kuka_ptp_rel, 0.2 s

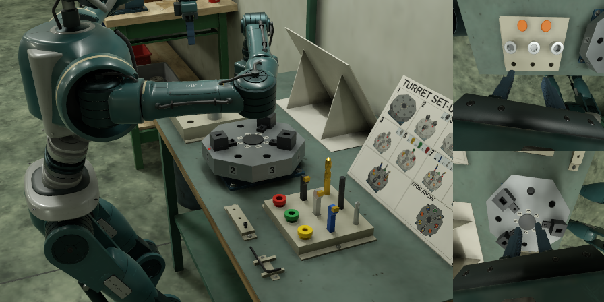R joints 89 21 -78 93 89 -101 142, 461 -50 209, 1 0 -100, -94 -33 -1, 26. L joints 105 71 -83 106 101 -108 24, 405 360 281, 0 0 -100, -22 -98 0, 54. Torso joints 404. Base. Camera -49 -1307 798, 28 84 -47, 94 -34 -4

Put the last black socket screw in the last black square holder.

R: PTP_REL {A1 -2.65, A2 9.36, A3 0.17, A4 10.65, A5 -0.58, A6 0.99, A7 -14.43}
L: PTP_REL {A1 -0.06, A2 0.08, A3 -0.02, A4 0.10, A5 -0.04, A6 0.09, A7 0.01}
